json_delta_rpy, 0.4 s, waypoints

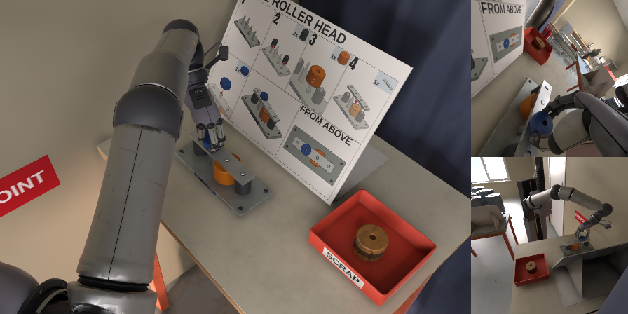R 537 -128 86, 0 0 -100, -76 -65 0, 33, tips 13 15 105, 20 61 105, 5 60 105, -8 36 47. Base. Camera -60 -356 747, 64 19 -75, 28 -96 0

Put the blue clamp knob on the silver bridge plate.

{"arm": {"position": {"x": 0.8, "y": 0.4, "z": -1.6}, "rotation": {"roll": 0.2, "pitch": 0.0, "yaw": 48.0}, "grip": 0.58, "thumb": {"thumb_x": -0.1, "thumb_y": -6.4, "thumb_z": 0.0}, "index": {"index_x": -0.3, "index_y": 9.2, "index_z": 0.1}, "middle": {"middle_x": 0.0, "middle_y": 9.0, "middle_z": 0.1}, "ring": {"ring_x": 0.0, "ring_y": -1.0, "ring_z": 3.0}}, "base": {"forward": -0.2, "left": 0.0, "turn_left": 0.0}}
